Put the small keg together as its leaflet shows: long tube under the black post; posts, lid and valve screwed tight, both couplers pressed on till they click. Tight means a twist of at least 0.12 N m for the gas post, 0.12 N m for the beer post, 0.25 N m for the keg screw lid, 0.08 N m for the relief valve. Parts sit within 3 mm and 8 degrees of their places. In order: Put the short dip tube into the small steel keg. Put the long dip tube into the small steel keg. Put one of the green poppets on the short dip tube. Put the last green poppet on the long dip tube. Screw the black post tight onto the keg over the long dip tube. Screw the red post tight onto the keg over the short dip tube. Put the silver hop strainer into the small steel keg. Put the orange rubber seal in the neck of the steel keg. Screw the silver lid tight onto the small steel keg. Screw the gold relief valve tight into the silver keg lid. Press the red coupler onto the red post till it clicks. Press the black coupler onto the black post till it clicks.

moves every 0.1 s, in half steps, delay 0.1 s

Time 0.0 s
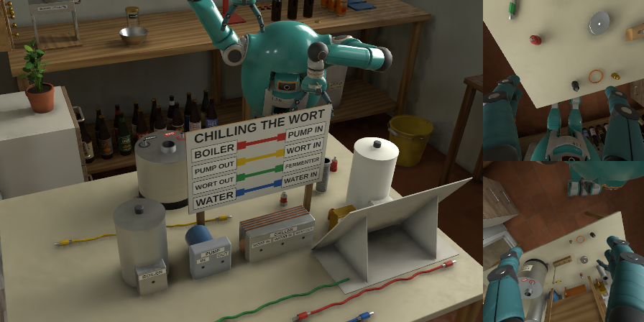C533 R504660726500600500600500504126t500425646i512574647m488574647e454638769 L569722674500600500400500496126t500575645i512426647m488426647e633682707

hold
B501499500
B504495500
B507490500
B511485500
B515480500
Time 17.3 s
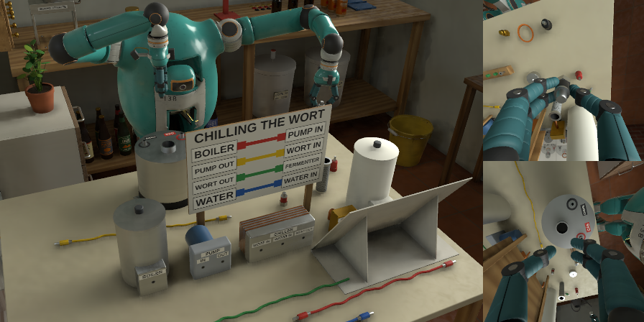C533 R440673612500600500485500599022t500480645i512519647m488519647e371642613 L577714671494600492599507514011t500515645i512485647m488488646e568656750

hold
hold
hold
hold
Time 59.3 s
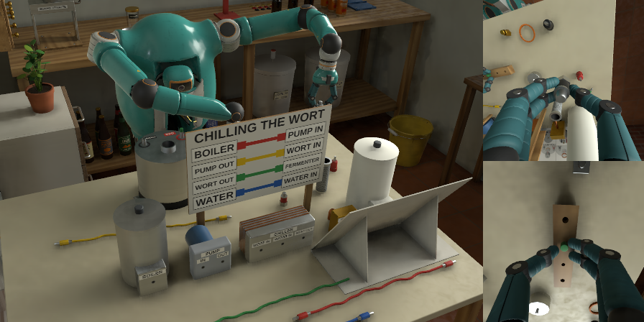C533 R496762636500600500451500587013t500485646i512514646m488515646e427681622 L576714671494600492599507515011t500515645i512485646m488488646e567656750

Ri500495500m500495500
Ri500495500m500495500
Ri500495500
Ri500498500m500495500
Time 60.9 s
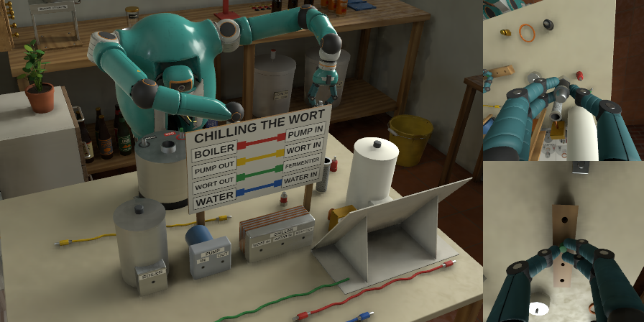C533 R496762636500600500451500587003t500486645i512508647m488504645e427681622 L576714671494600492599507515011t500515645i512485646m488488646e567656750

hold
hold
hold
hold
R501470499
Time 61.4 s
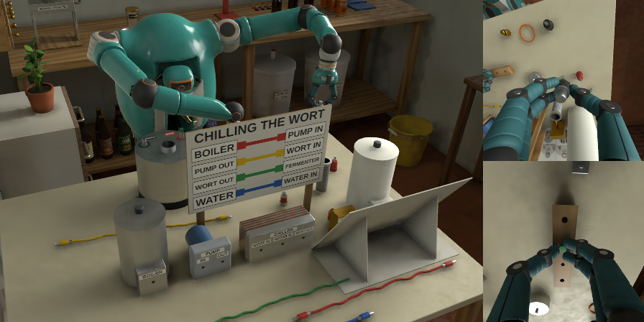C533 R496762636500600500451500587004t500486645i512508647m488505646e427681622 L576714671494600492599507515011t500515645i512485646m488488646e567656750

R501436499
R499408499
R489400500501500501500
R468398492503500503500
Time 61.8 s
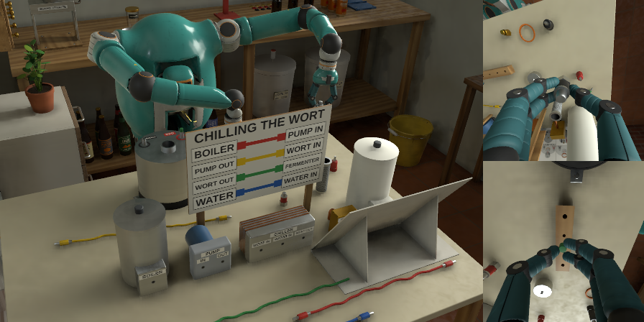C533 R496748636500600500451500587004t500486645i512508647m488505646e425674620 L576714671494600492599507515011t500515645i512485646m488488646e567656750

R444408487
R431416485
R428424485501500504500t500504499i500495498m500499500
R424428486i500494498
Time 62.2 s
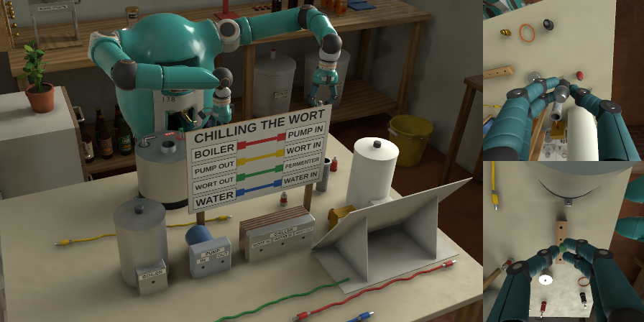C533 R484728633499600500451499587004t500486645i512508647m488505646e415662614 L576714671494600492599507515011t500515645i512485646m488488646e567656750

R420432487t500505498m500498499 Li500513494m500506498
R413440486503500503500i500493497m500498499
R409446484
R403454481501500504500t500504499
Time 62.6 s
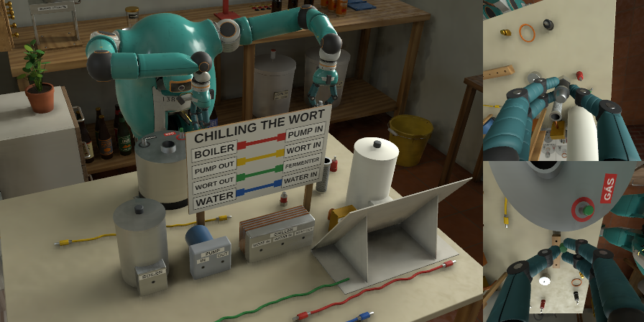C533 R466714630498600501451498587002t500487645i512508647m488504645e398653610 L576714671494600492599507515011t500515645i512486646m488488646e567656750

R400464478501500504500
R395478475
R391490474501500504500
R389502472t500503499
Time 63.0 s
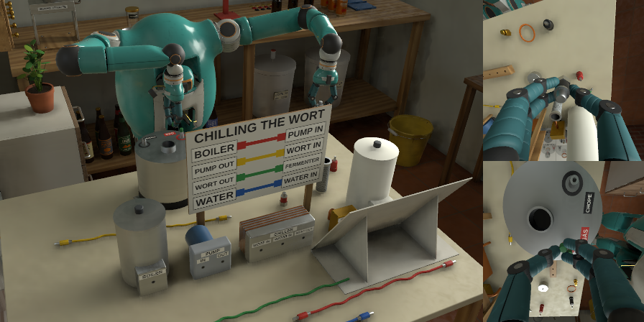C533 R444707625496600502451497587002t500487645i512508647m488503645e376649609 L576714671494600492599507515011t500515645i512486646m488488646e567656750

R398510472503500503500
R423522479t500502499i500494497m500501500e424504521
R450530484i500494498
R476524492i500495498
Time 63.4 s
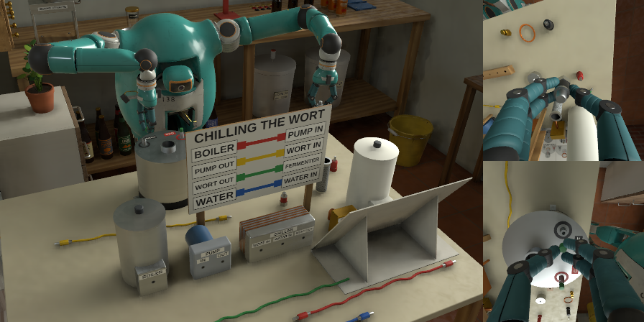C533 R425710619495600503451495587002t500486645i512508647m488503645e355650613 L576714671494600492599507515011t500515645i512486646m488488646e567656750

R494512497500500503500
hold
hold
hold
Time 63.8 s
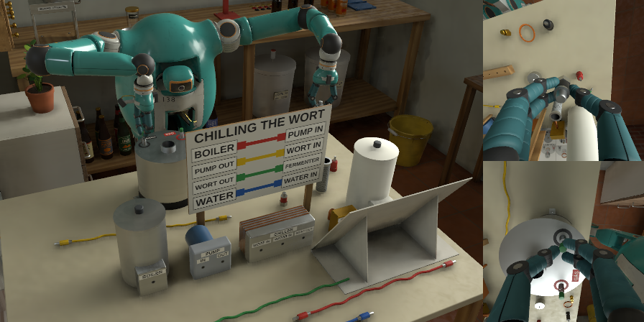C533 R423713619494600503451494587003t500486645i512508647m488504645e352651613 L576714671494600492599507515011t500515645i512486646m488488646e567656750

hold
R499502501
R497506503
R496506501
R497506500
R499504499
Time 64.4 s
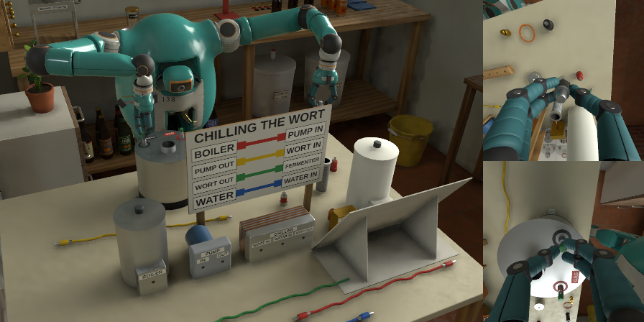C533 R423714619493600503451494587003t500486645i512508647m488504645e352651613 L576714671494600492599507515011t500515645i512486646m488488646e567656750

R500504500
R500504500
hold
R500504500
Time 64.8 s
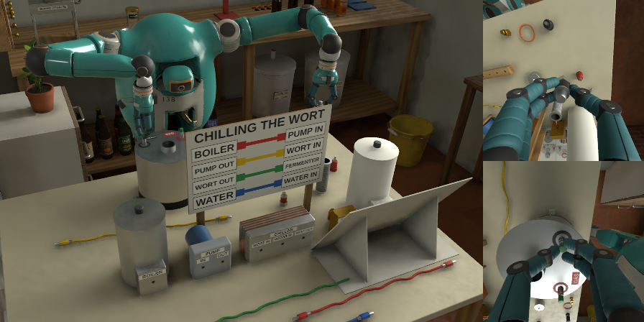C533 R423715619493600503451494587003t500486645i512508647m488504645e352652613 L576714671494600492599507515011t500515645i512486646m488488646e567656750

R500504500
R500504500
R500504500
R500504500
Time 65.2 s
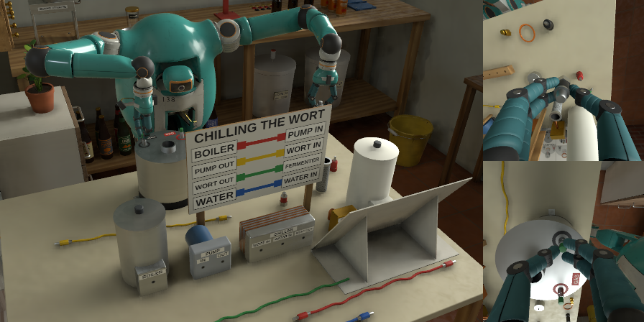C533 R423715619494600503451494587003t500486645i512508647m488504645e352652613 L576714671494600492599507515011t500515645i512486646m488488646e567656750

R499506501
R500500500
hold
hold
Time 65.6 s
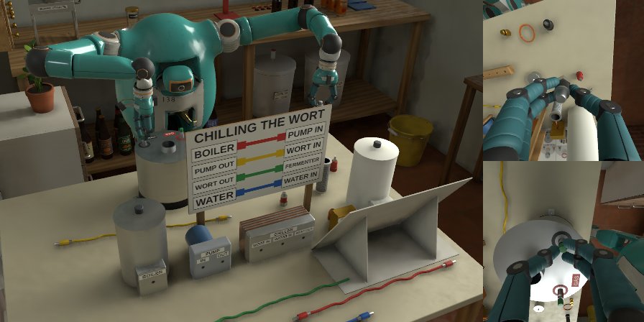C533 R423716619493600503451494587003t500486645i512508647m488504645e352652613 L576714671494600492599507515011t500515645i512486646m488488646e567656750

hold
hold
hold
hold
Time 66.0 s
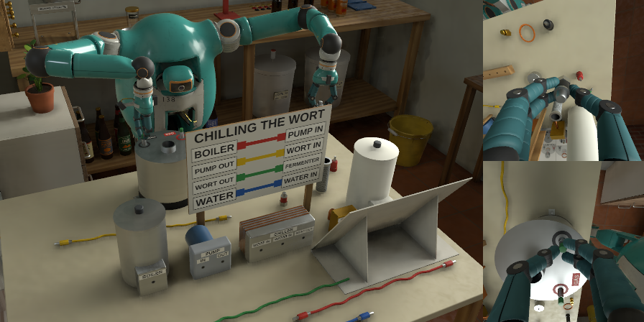C533 R423715619493600503451494587003t500486645i512508647m488504645e352652613 L576714671494600492599507515011t500515645i512486646m488488646e567656750

hold
R499500501
hold
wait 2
R500502500
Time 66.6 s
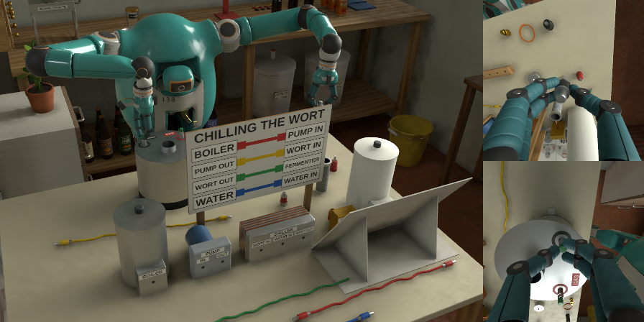C533 R422715619494600503451494587003t500486645i512508647m488504645e352652613 L576714671494600492599507515011t500515645i512486646m488488646e567656750

R500504500
R501504501
hold
hold
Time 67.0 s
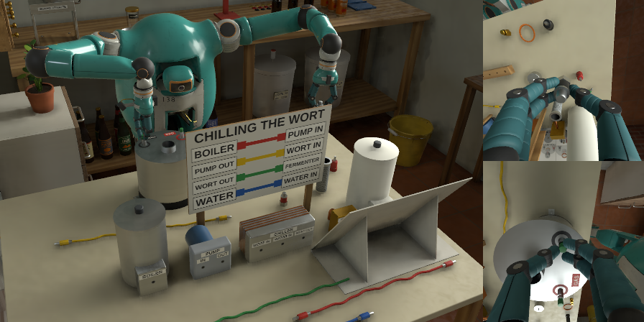C533 R423716619494600503451494587003t500486645i512508647m488504645e352652613 L576714671494600492599507515011t500515645i512486646m488488646e567656750

Ri500496498
Rt500501500i500498499
Rt500499500i500501500
Rt500498500i500502500m500502500
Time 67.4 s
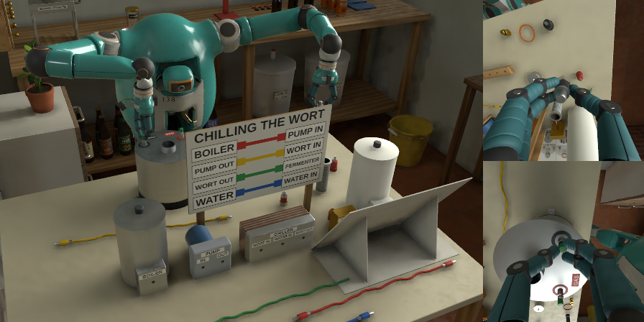C533 R423716619494600503451494587003t500486645i512508647m488504645e352652613 L576714671494600492599507515011t500515645i512486646m488488646e567656750

Rt500497500i500503500m500504500
Rt500496500i500504500m500505500
Rt500494500i500509500m500511501
Rt500497500m500510501
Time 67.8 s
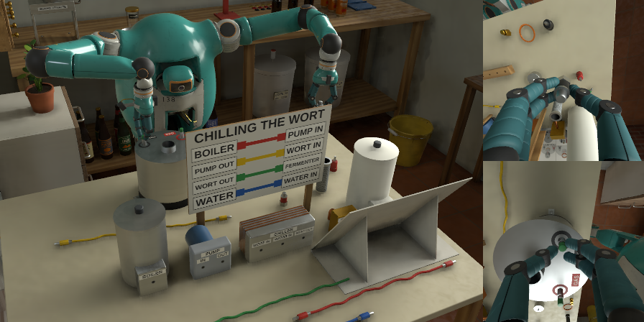C533 R423716619493600503451494587010t500482646i512511647m488508645e352652613 L576714671494600492599507515011t500515645i512486646m488488646e567656750

Rt500499500m500509501
hold
hold
hold
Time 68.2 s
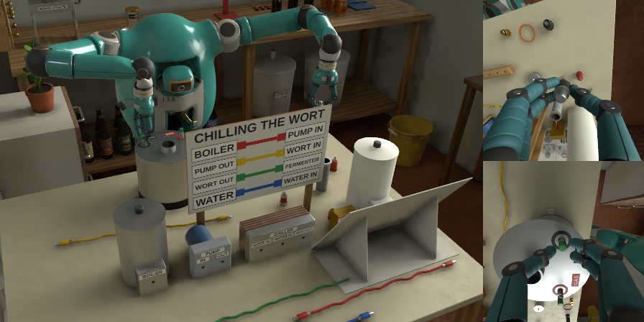C533 R423716619493600503451494587021t500480646i512518647m488518646e352652613 L576714671494600492599507515011t500515645i512486646m488488646e567656750

R494470497499500499500 L489478497
R483446491 L473458492500502500500
R454454474 L444462484500504500500
R425484455499500499500 L416484474501508499500
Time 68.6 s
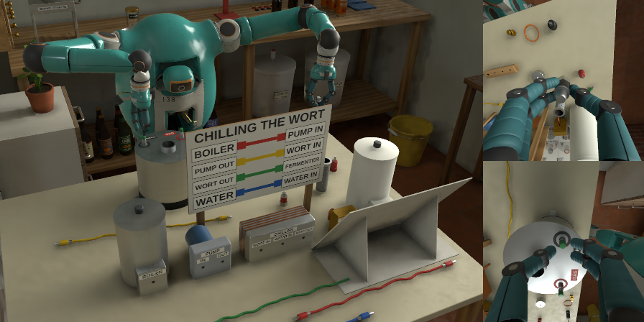C533 R420709617494600502451496587021t500480646i512519647m488518646e350650614 L572709670495600492599507514011t500515645i512486646m488488646e567655749

R411510443500500497500 L401494470501508499500
R409526443500500497500 L398496470501508501500
R413536445499500499500 L401496470501508501500
R416536445497500497500 L404496467501508501500
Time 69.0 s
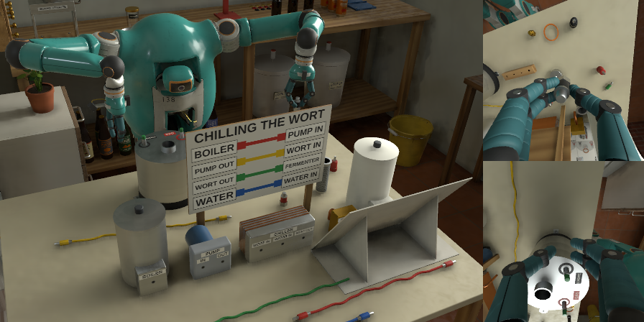C533 R402712605496600502451497587021t500480646i512519647m488518646e334650623 L551707663494600493599506508011t500515645i512486646m488488646e568658742

R416536445 L405494466501508501500
R411536443497500497500 L402492465503508500500
R411536440 L401490467501508499500
R414534438499500499500 L399490468500508500500i500511495
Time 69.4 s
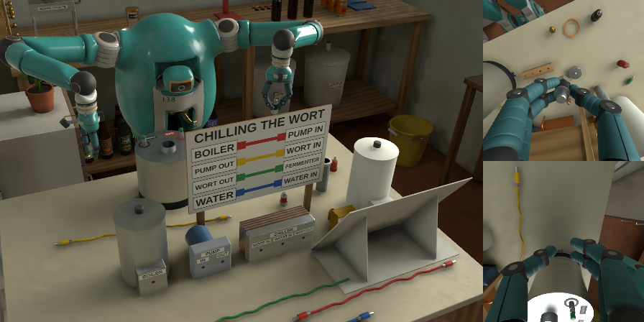C533 R383720593499600501451499587021t500480646i512519647m488518646e323652632 L531706656494600495600506503011t500515645i512486646m488488646e569663726

R423532446499500499500e487498518 L401492467501508501500e475504409
R435526460 L402492463501508501500
R460512475 L399492463501508501500
R483504488 L396494465500508500500
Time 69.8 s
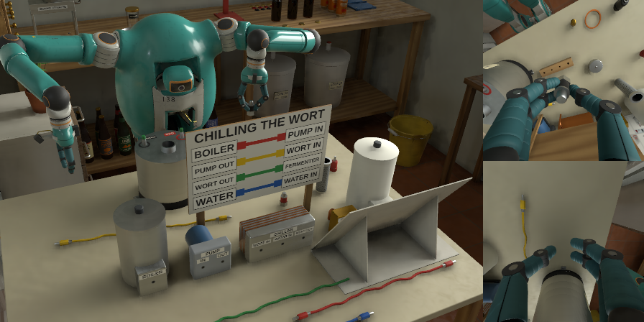C533 R368726582500600501451499587021t500480646i512519647m488518646e320652636 L509704648494600496600506497011t500515645i512486646m488488646e563665705

R497500497499500499500 L398496470500508500500e448478418
L402498474500508500500e446472427
L405496474501508501500e442482429
L405496471501508501500
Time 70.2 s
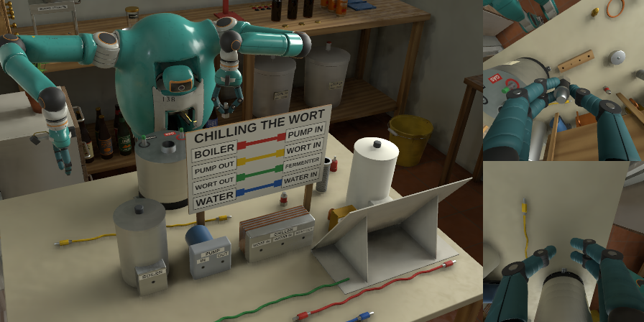C533 R367726581500600500451500587021t500480646i512519647m488518646e319652637 L488703641495600497599505491011t500515645i512486646m488488646e552662686

L402494468500508500500
L401494467500508500500
L399494465500510500500
L401496464500510500500
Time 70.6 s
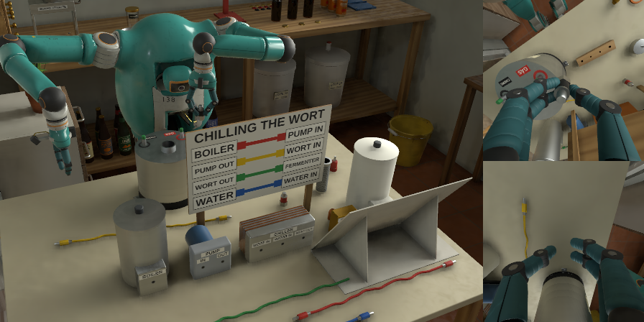C533 R367726581500600500451500587021t500480646i512519647m488518646e319652637 L467702634495600499599505485011t500515645i512486646m488488646e537660671

L401494464499508501500i500510496m500507497
L404496467500508503500
L403498470500508500500
L403502470500506500500
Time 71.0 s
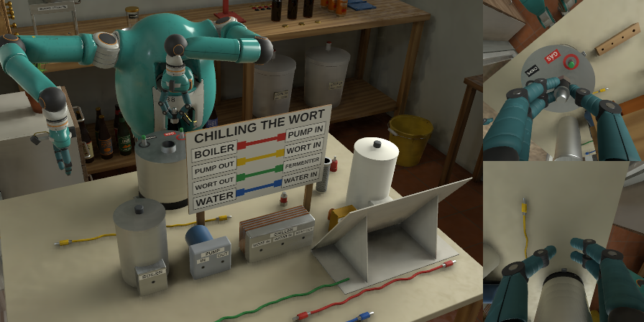C533 R367726581500600500451500587021t500480646i512519647m488518646e319652636 L446701626494600500597506478011t500515645i512486646m488488646e517657660

L402504465500508500500
L409508464500508500500
L434524477
L466538490499502501500
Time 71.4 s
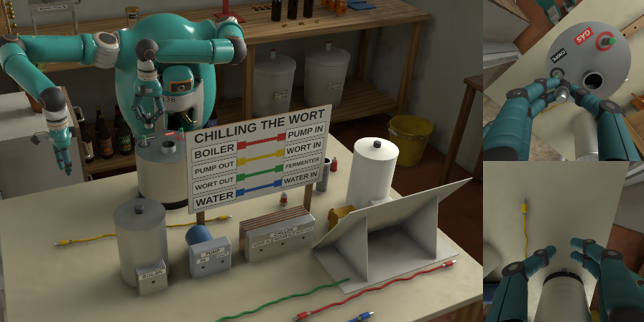C533 R367726581500600500451500587021t500480646i512519647m488518646e319652636 L426703619495600501596505473011t500515645i512486646m488488646e495656655

L490530498499502501500
L499512501t500492497i500506498m500504498
hold
L500502500
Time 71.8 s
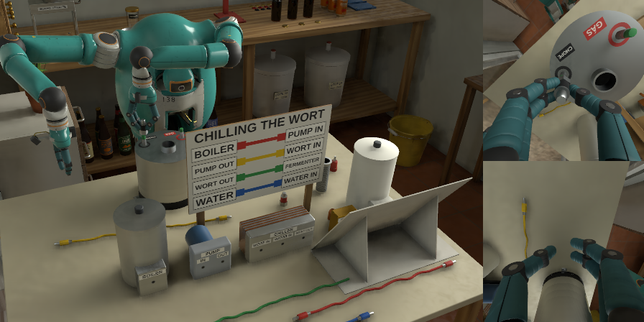C533 R367726581500600500451500587021t500480646i512519647m488518646e319652636 L423708618495600500596505472011t500515645i512486646m488487646e491659654

hold
hold
hold
L499502501
L497506500
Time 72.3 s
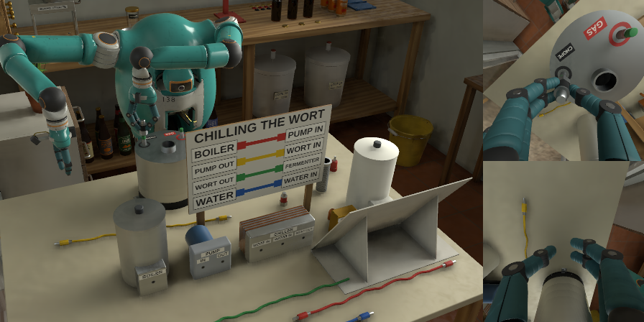C533 R367726581500600500451500587021t500480646i512519647m488518646e319652636 L423708618495600500596505472011t500515645i512486646m488487646e491659654

L497506500i500507498m500506498
L499504499t500491496
L499504501
L499506501i500508497
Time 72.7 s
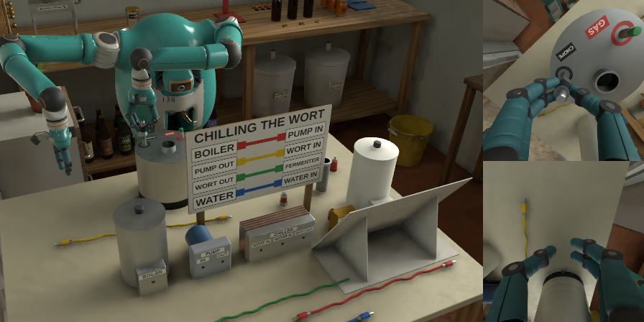C533 R367726581500600500451500587021t500480646i512519647m488518646e319652636 L423709618495600500596505472011t500515645i512486646m488487646e491659654

L499506501
L499506499
L500508500
L500510503
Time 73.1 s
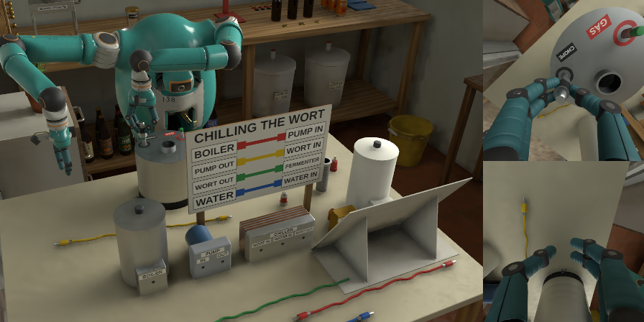C533 R367726581500600500451500587021t500480646i512519647m488518646e319652636 L422711618495600500596505472011t500515645i512486646m488487646e490660654

L500510503
L500510500
L500510497
L500510497
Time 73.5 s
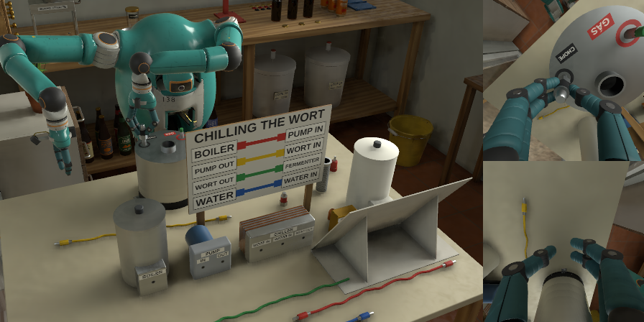C533 R367726581500600500451500587021t500480646i512519647m488518646e319652636 L422713618495600500596505472011t500515645i512486646m488487646e491661654

L500512500
L500512500
L501512501
L501512501t500491496m500508497
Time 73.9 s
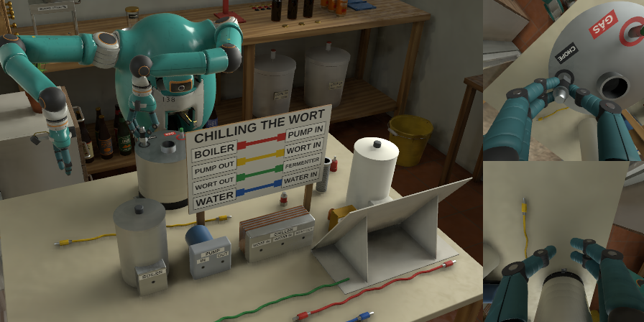C533 R367726581500600500451500587021t500480646i512519647m488518646e319652636 L422715618494600500596505472011t500514645i512486646m488487646e491662654

L500500500t500489496i500510497m500509497
L501498499t500490496i500511496m500510496
hold
hold
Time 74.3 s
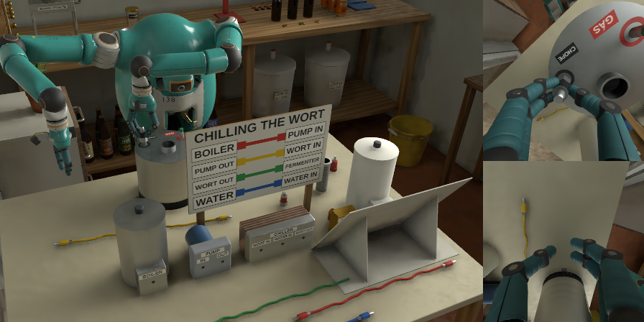C533 R367726581500600500451500587021t500480646i512519647m488518646e319652636 L422715618495600500596505472011t500514644i512485646m488487646e491663654

hold
hold
Lt500492497i500509496m500508497
L501500501500500503500t500494498i500508497m500506498
L504500502503500506500
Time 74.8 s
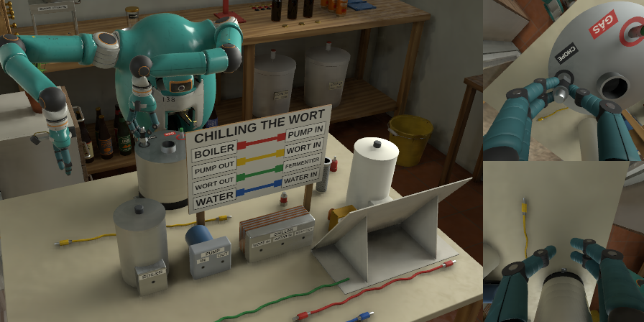C533 R367726581500600500451500587021t500480646i512519647m488518646e319652637 L422715618495600500596505472011t500514645i512486646m488487646e491663654

L503500500505500509500
L501500499505500509500
L500504500503500506500
L501506501
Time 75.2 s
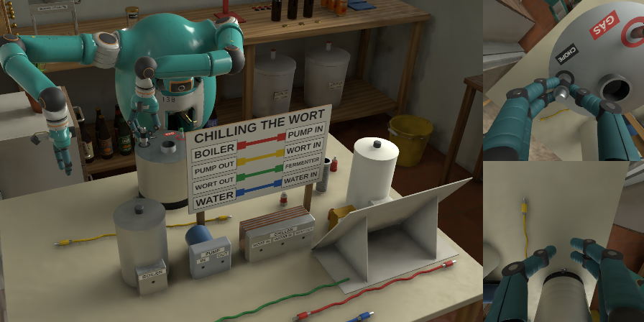C533 R367726581500600500451500587021t500480646i512519647m488518646e319652637 L423715618489599503595512473011t500515645i512486646m488487646e493664654

L500508500
L500508500
L500508500
L500506500
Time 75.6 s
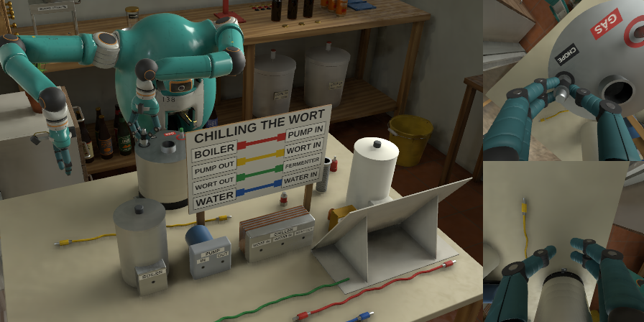C533 R367726581500600500451500587021t500480646i512519647m488518646e319652636 L423717618489599503595512473011t500515645i512486646m488487646e494665654

L500504500
L500504500
Li500506498
L501502499t500492497i500507497m500507497
Lt500491497i500508497m500508497
Lt500490496i500509497m500509497
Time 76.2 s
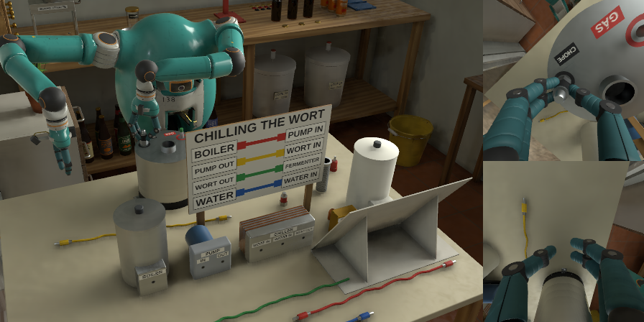C533 R367726582500600500451500587021t500480646i512519647m488518646e319652636 L423718618488599503595512473011t500515645i512486646m488487646e494666654

Lt500488495i500511496m500510496
L500502500497510491500t500487495i500512496m500511496
L497500500495524483500
L499502499493552484500
L500502497496584493500
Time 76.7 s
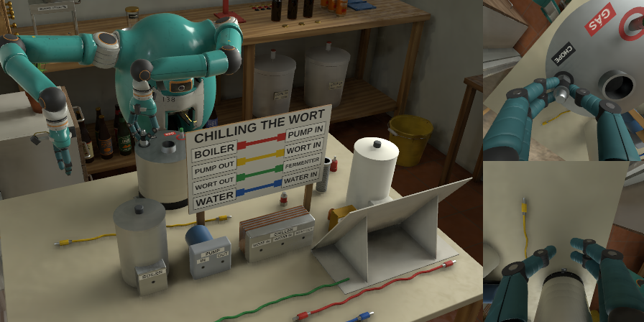C533 R367726581500600500451500587021t500480646i512519647m488518646e319652636 L422718618496600502592504460011t500515645i512486646m488488646e491664654

L500502497499602499500
L500502497499606501500
L500504497497606500500
L499504499497606500500
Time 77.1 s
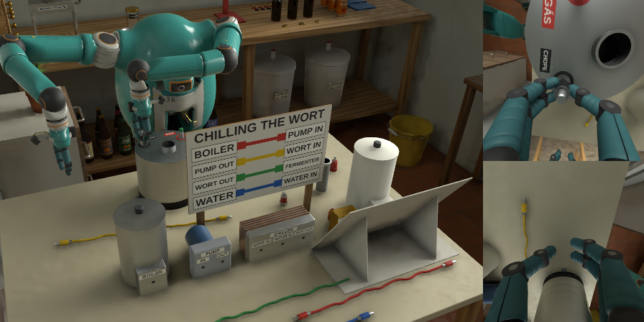C533 R367726581500600500451500587021t500480646i512519647m488518646e319652636 L422718618498600503542504409011t500515645i512486646m488488646e488664654

L499502499499606499500
L499502499499606499500
L499502499499606501500
L497502500499606501500
